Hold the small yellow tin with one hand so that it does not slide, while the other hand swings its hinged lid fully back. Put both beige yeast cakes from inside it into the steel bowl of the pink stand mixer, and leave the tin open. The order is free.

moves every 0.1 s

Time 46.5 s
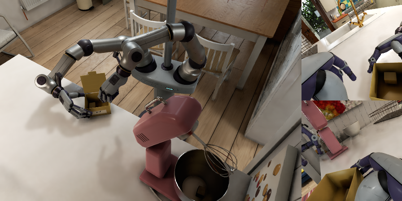C551 R421714418589543516517500402106t517486635i528616637m505605638r483605634 L449691411487599505569505572023t516480637i525418638m506464599r489469588

L452516525495513494500
L459514521495511495500
L468512515496509496500
L479508508497506497500
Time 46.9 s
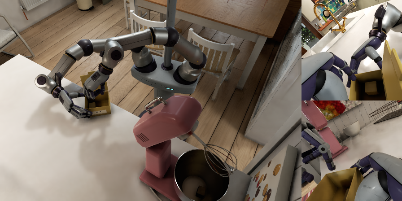C551 R421714418589543516517500402106t517486635i528616637m505605638r483605634 L431697420497600500581503559023t516480637i525418638m506464599r489469588

L491504502
hold
L501500500
hold
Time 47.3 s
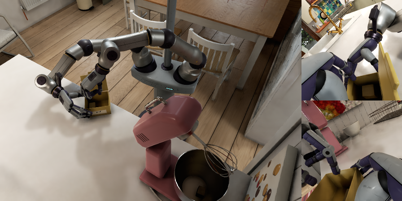C551 R421714418589543516517500402106t517486635i528616637m505605638r483605634 L429698421498600498582503557023t516480637i525418638m506464599r489469588

hold
L497512500t500494500i499506500
L494523499
L496527499t500494500i499506500
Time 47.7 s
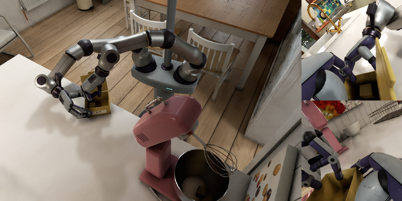C551 R421714418589543516517500402106t517486635i528616637m505605638r483605634 L428703421498600499582503557017t516476637i525423638m505464599r489469588

L500525500t500495500i499506500
L501522501t500495500i499506500
L500519502t500495500i499506500
L500511501t500495500i499506500
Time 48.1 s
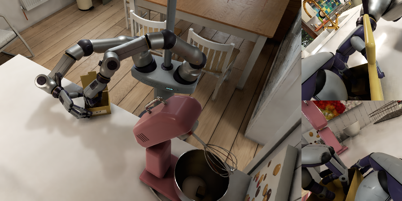C551 R421714418589543516517500402106t517486635i528616637m505605638r483605634 L427713421498600498582503557007t517471637i524430638m505464599r489469588

L500503500t500495500i499506500
Lt500494500i499506500
Lt500494500i500506500
Lt500494500
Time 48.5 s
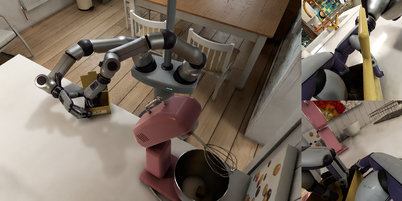C551 R421714418589543516517500402106t517486635i528616637m506605638r483605634 L427714421497600498582503557000t517464637i523437639m505464599r489469588

Lt500494500
Lt500494498i500505498m500500499r500500499
Lt499496499i500501500r500500501
hold
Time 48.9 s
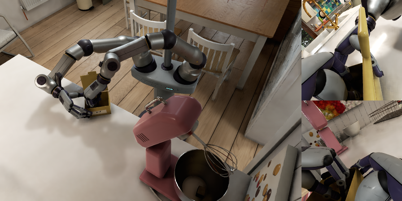C551 R421714418589543516517500402106t517486635i528616637m506605638r483605634 L427714421497600498582503557000t518460637i523441637m506463599r489469587

Li500498501m500501500r500500501
L503501503t499498500
L507501506i500497500
L510502507
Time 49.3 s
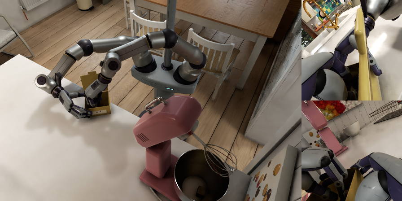C551 R421714418589543516517500402106t517486635i528616637m505605638r483605634 L429714422497600498582503557000t517461637i523439638m506463599r489469588

L511502507
L511501507
L510501508
L507501506
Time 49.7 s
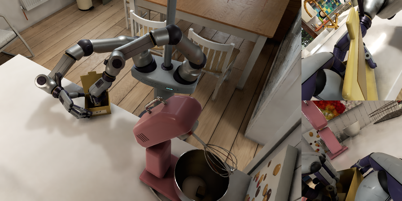C551 R421714418589543516517500402106t517486635i528616637m505605638r483605634 L433714425497600498582503557000t517461638i523438638m505463599r489469588

Li500501500
hold
hold
L499498499500500500500t499502499i500496500
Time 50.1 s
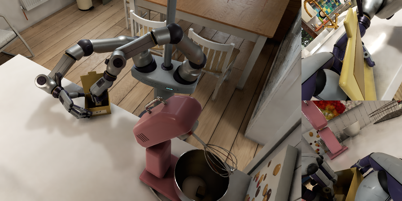C551 R421714418589543516517500402106t517486635i528616637m505605638r483605634 L434714426497600498582503557000t517461638i523438638m506463599r489469588

L499495499t499508499i501489500
L497495498t499513499i501484500
L495497497t499516500i501484500
L494500497t500512500
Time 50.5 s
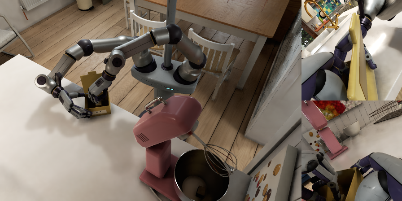C551 R421714418589543516517500402106t517486635i528616637m506605638r483605634 L433713425497600498582503557013t516473637i525423638m505464599r489469588

L495499497
L495500498
L495500498
L497504499
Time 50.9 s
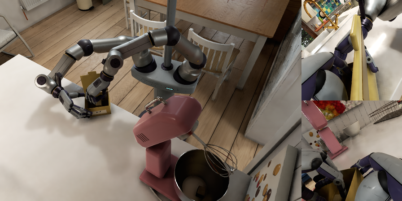C551 R421714418589543516517500402106t517486635i528616637m506605638r483605634 L431713424497600498582503557022t516479637i525418638m506464599r489469588

L499507500
L499509500
L499509500
L499510500
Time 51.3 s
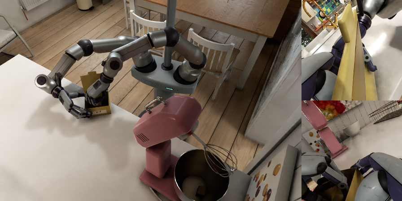C551 R421714418589543516517500402106t517486635i528616637m505605638r483605634 L430716424497600498582503557022t516479637i525418638m505464599r489469588

L500508501
L500505501
hold
hold
